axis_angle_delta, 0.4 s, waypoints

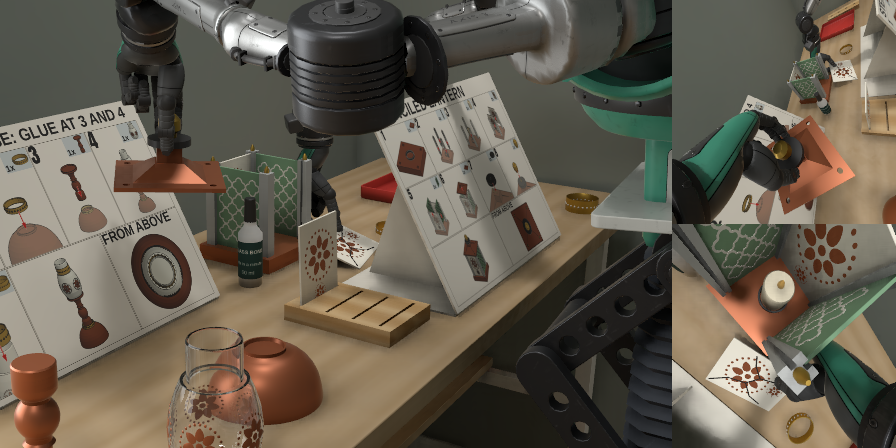R 551 -191 31, -61 -11 -78, 77 13 -62, 0, tips 15 39 124, 24 53 125, 9 53 125, -10 41 58, -22 41 53. L 558 231 259, 0 0 -100, -58 82 0, 43, tips 15 -16 125, 23 -75 126, 6 -74 124, -10 -43 56, -22 -42 51. Camera -162 1192 525, 43 -85 -30, -89 -46 2

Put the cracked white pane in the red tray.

right position: -0.3 -0.3 1.5; rotation: 0.22 -0.97 -0.08 0.1; thumb: 0.4 2.8 -1.4; index: -0.3 -1.3 -0.6; middle: -0.4 -1.4 -0.9; ring: 0.0 0.1 -0.2; little: 0.0 0.1 -0.2
left position: 0.0 0.0 0.1; gripper: 2.9; thumb: 0.2 -2.7 -0.6; index: -0.2 1.3 -0.3; middle: 0.0 1.4 -0.5; ring: 0.0 0.0 0.0; little: 0.1 0.0 0.1
